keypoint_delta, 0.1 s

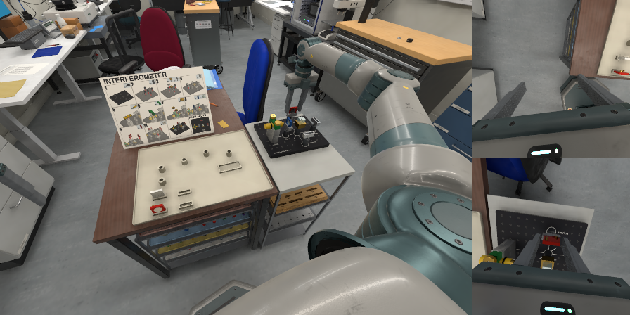R 272 494 758, 0 100 0, 96 0 26, 54. L -541 403 191, 0 100 0, 87 0 50, 128. Camera 1341, 0 74 67, 100 0 0

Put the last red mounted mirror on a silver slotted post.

R500491500500501501500501501 L500500500
